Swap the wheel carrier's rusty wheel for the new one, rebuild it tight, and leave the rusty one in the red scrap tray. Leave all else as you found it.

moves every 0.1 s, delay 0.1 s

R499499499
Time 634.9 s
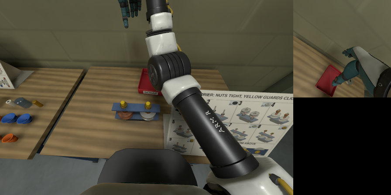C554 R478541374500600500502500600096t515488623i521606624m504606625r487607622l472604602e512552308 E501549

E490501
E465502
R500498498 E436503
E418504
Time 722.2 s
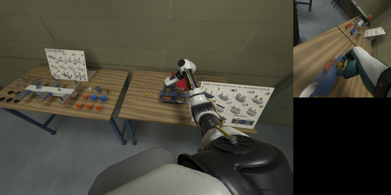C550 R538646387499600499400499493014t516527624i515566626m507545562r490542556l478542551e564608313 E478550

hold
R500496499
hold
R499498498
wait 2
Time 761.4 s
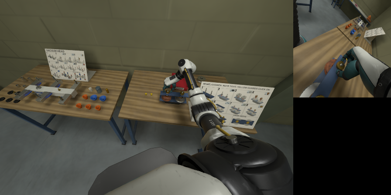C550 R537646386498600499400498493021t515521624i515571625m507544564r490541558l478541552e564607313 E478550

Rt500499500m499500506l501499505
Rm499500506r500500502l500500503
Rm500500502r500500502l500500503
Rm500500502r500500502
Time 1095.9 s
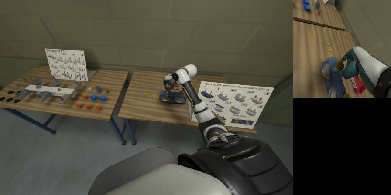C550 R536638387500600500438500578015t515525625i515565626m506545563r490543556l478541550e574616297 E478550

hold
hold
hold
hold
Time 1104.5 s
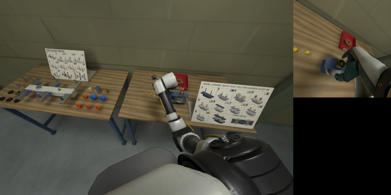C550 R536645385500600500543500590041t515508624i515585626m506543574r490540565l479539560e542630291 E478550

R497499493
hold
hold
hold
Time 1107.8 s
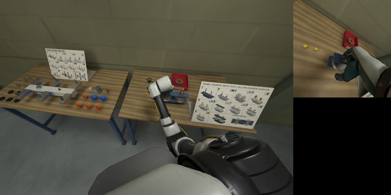C550 R530646380500600500542500591042t515509624i517588625m506543574r490540566l479539560e535632287 E478550

R505498504i497503500
R506497503i497500500
R506497502i498497500
R506498501i499495500
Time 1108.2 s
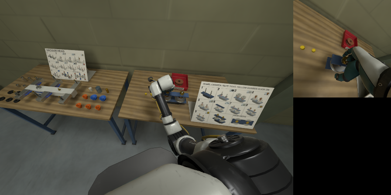C550 R532646382500600500542500591045t515508624i514593625m506543574r490540566l479539560e537632288 E478550

R506498499i500495501
R506499498i500495501
R506499497i501495501
R506498495i501494500
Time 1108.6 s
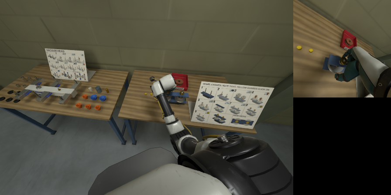C550 R534646382500600500543500591043t515508624i514590625m506543574r490540566l479539560e540631289 E478550

R506498493i500494500
R504499493i500493500
R503499493
R501498492i500492500
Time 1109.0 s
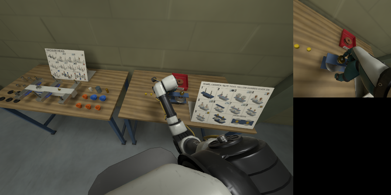C550 R536646381500600500543500591043t515508624i515589625m506543574r490540566l479539560e543632287 E478550

R500499491
R499499491i501491500
R498498491i501491500
R496498492i502491500
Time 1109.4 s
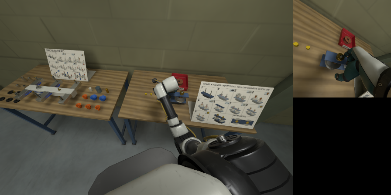C550 R537646379500600500543500590042t515508624i514588625m506543574r490540566l479539560e544632285 E478550

R494498492i502491500
R493499493
R492499494i503492500
R491499496
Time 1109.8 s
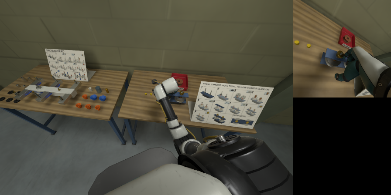C550 R536646376500600500543500590040t515508624i513583625m506543574r490540566l479539560e543633284 E478550

R490499497i503497501
R490499499i502501501
R491499501i502504501
R491499502i502506501
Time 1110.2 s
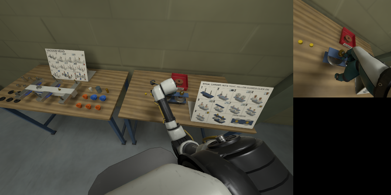C550 R534646374500600500543500590037t515509624i515577625m506543574r490540566l479539560e540634283 E478550

R491499502i502508500
R492499503i501509500
R493499505i500509500
R493499506i500510500
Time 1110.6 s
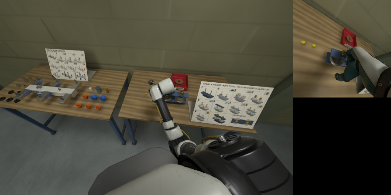C550 R532646375500600500543500590037t515509624i516579626m506543574r490540566l479539560e537634283 E478550

R494500507i500511499
R496500508i500512499
R498499508i499512499
R500499508i498512499
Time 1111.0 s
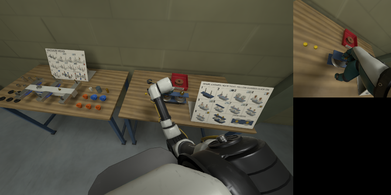C550 R530646377500600500543500590038t515509624i517581626m506543574r490540566l479539560e535633285 E478550

R502499508i498512499
R503498507
R504498506i497508499
R504498505i497504499
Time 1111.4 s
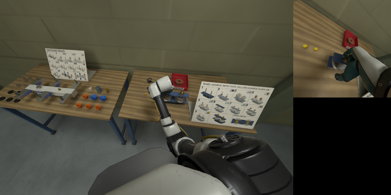C550 R530646380500600500542500591043t515508624i517590625m506543574r490540566l479539560e536632287 E478550

R504498504i497501499
R505498503i497498500
R506498502i499496500
R506498500i500495501
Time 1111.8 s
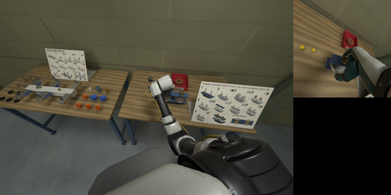C550 R531646382500600500543500590045t515508624i513593624m506543574r490540566l479539560e537632288 E478550

R505498499i501495501
R505498498i501495501
R505499497i500495500
R504499497i500495500
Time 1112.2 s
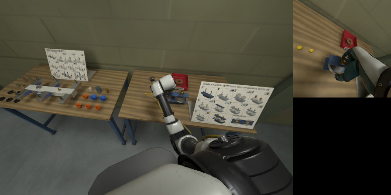C550 R533646382500600500543500591043t515508624i514589625m506543574r490540566l479539560e540631289 E478550

Ri500494500
hold
Ri499494500
Ri499493500
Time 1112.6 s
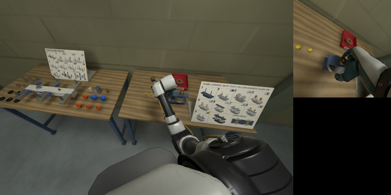C550 R535646382500600500542500591042t515508624i515588625m506543574r490540566l479539560e541631288 E478550

R501498497
R503498495
R505498494i499492500
R504498492i500492500
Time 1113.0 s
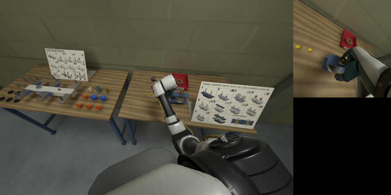C550 R536646382500600500542500591042t515508624i515587625m506543574r490540566l479539560e542632288 E478550

R502499491i500492500
R501499491
R499499491i501491500
R498499491
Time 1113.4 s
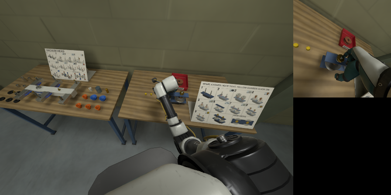C550 R537646380500600500543500590042t515508624i514587625m506543574r490540566l479539560e544632286 E478550

R497498491i502491500
R495498492i502491500
R494498493
R493498493i503492500
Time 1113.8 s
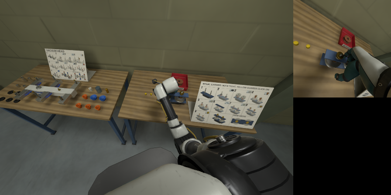C550 R537646377500600500543500590041t515508624i513585625m506543574r490540566l479539560e544633284 E478550

R491499494
R490499495i503496501
R490499497i503499501
R491500499i502503501
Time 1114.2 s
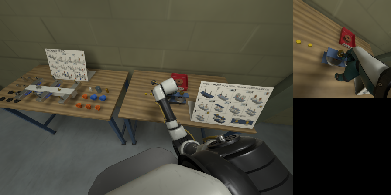C550 R535646375500600500543499590037t515509624i515577625m506543574r490540566l479539560e541634283 E478550

R491500501i501505501
R491501502i501506500
R492501503i501507500
R492501504i501509500
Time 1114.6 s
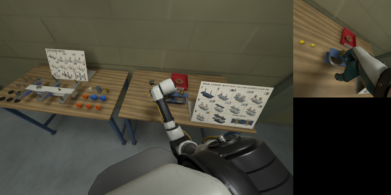C550 R533646374500600500543499590037t515509624i516578626m506543574r490540566l479539560e538634283 E478550

R493500505i501510500
R494500507i500511499
R495500508i500512499
R496500508i500513499
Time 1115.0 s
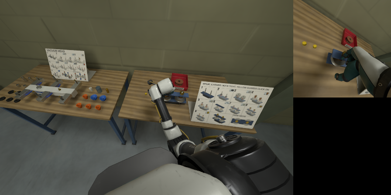C550 R530646376500600500543499590037t515509624i516579626m506543574r490540566l479539560e536634284 E478550

R498500508i499514499
R500499508i498514499
R502498507i498512499
R504498507i497509499
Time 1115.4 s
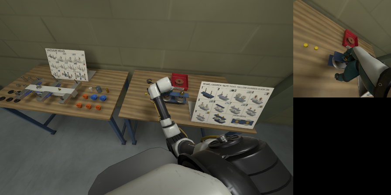C550 R529647378500600500542500591040t515509624i517584625m506543574r490540566l479539560e535633286 E478550

R504498505
R504498504i497503499
R505497503i497499500
R505497503i498496500
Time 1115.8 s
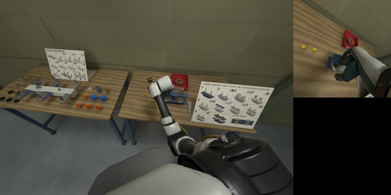C550 R530647381500600500542500591045t515508624i516594625m506543574r490540566l479539560e536632288 E478550

R505498502i500494501
R505498500i501493501
R506498499i501494501
R506498498i501494500
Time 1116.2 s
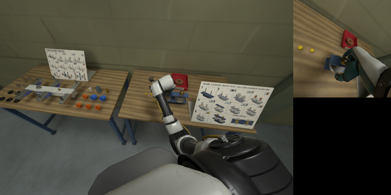C550 R533646382500600500543500590043t515508624i514589625m506543574r490540566l479539560e539631289 E478550

R506499496
R506499494i500495500
R506499493
R504498492i499494500
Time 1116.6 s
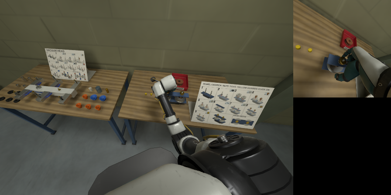C550 R535646382500600500542500591042t515508624i516588625m506543574r490540566l479539560e542632288 E478550

R502498491i499493500
R501499491
R500499491i500492500
R499499490i501491500
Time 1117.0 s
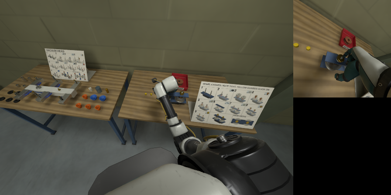C550 R537646380500600500543500590042t515508624i514588625m506543574r490540566l479539560e544632286 E478550

R497499491
R495499492i502491501
R494499492
R493498493
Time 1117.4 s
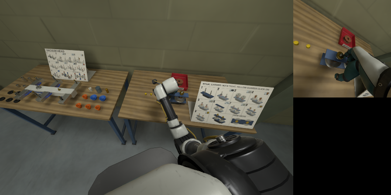C550 R537647377500600500543499590041t515508624i513586625m506543574r490540566l479539560e544633284 E478550

R491499494i503493500
R491499496
R490499497i503498500
R490499499i502502500
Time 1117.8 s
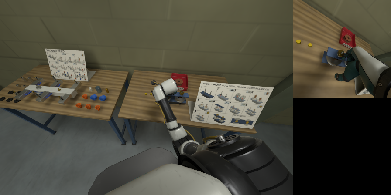C550 R536646375500600500544499590038t515509624i514579625m506543574r490540566l479539560e542634283 E478550

R490500501i502504500
R491500502i501506500
R491500503i501508501
R492500504i501509501
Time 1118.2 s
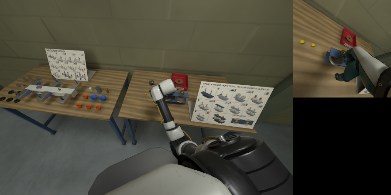C550 R532646374500600500543499590037t515509624i516577625m506543574r490540566l479539560e538634283 E478550

R493500505i501510500
R494500506i501510500
R495500507i500511499
R497500508i500512499
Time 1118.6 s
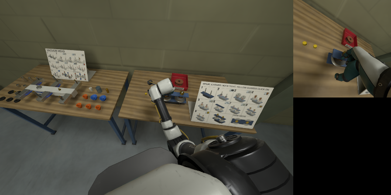C550 R530647376500600500543500590038t515509624i517580626m506543574r490540566l479539560e536634284 E478550

R499500508i499512499
R500499508
R502499508i498510499
R504498507
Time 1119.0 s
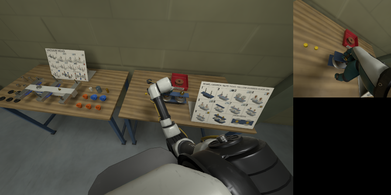C550 R529647378500600500542500591040t515509624i517585626m506543574r490540566l479539560e535633286 E478550

R504498505i497505499
R505498504i497503499
R505498503i497500499
R506498502i497499500
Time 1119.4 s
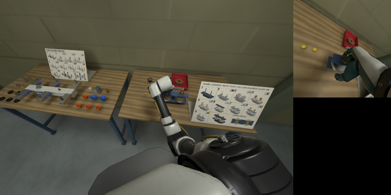C550 R531647381500600500542500591044t515508624i516591625m506543574r490540566l479539560e536632288 E478550

R506498501i498497500
R506498500i499495501
R505498499i500495501
R505498498i500495501
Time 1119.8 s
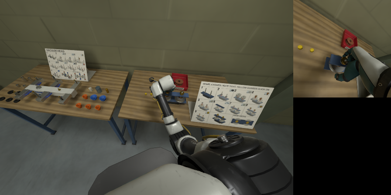C550 R533647382500600500543500590043t515508624i513590625m506543574r490540566l479539560e539632289 E478550

R504498497i501495500
Ri501495500
Ri500494500
Ri500494500
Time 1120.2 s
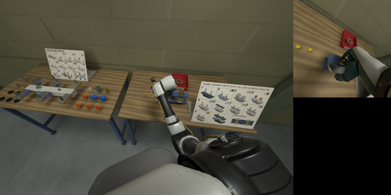C550 R535647382500600500542500591042t515508624i515588625m506543574r490540566l479539560e541632288 E478550

hold
R500498497i500493500
R502498496
R504498494i500492500
R505499492
R503499491i500491500
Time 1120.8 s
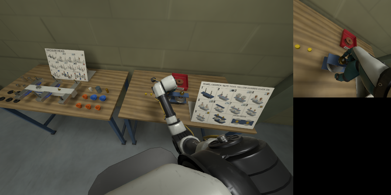C550 R536647381500600500543500591042t515508624i515588625m506543574r490540566l479539560e542632287 E478550

R501498491
R500498491i500490500
R499498491
R498498491i501490500
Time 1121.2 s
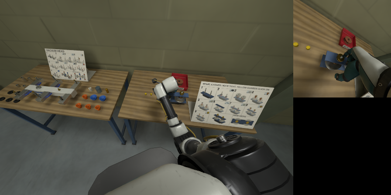C550 R537647379500600500543500590042t515508624i514587625m506543574r490540566l479539560e544632286 E478550

R496498491i502491500
R494499492
R493499493
R491499494i503495500
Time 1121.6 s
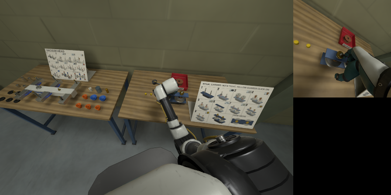C550 R537647376500600500543500590040t515508624i513583625m506543574r490540566l479539560e544633284 E478550

R491499496
R490499498i503499501
R490499499i502502501
R490499500i502505501
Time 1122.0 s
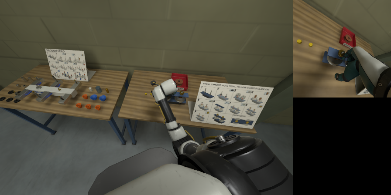C550 R535647375500600500543499590037t515509624i515577625m506543574r490540566l479539560e541634283 E478550

R491500502i502506500
R492500503i502508500
R492500504i501509500
R492500505i501511500
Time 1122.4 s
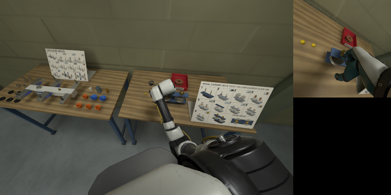C550 R532647375500600500543499590037t515509624i516577625m506543574r490540566l479539560e538634283 E478550

R493500507i501512500
R494500508i501513500
R495500509i501514499
R496500510i501516499
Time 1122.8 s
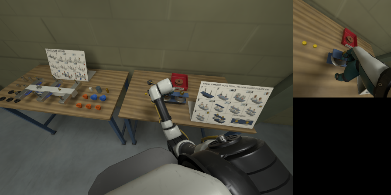C550 R530647376500600500543500590037t515509624i516578626m506543574r490540566l479539560e536634284 E478550

R498500510i501517499
R501499509i499515499
R503498508
R504497506
